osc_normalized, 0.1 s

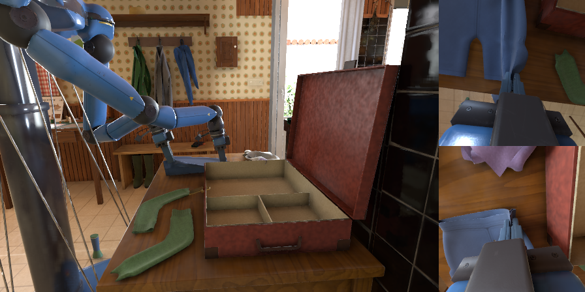R 572 181 51, 17 1 -98, 1 -100 -1, 5. L 344 140 86, 30 0 -95, 0 -100 0, 7. Base. Camera 502 -858 388, 5 97 -24, 100 -6 -2

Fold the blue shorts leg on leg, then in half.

[0.001, 0.015, 0.021, -0.002, -0.009, -0.001, 0.91, 0.001, 0.048, 0.041, 0.000, 0.000, 0.000, 0.84, 0.000, 0.000, 0.000]
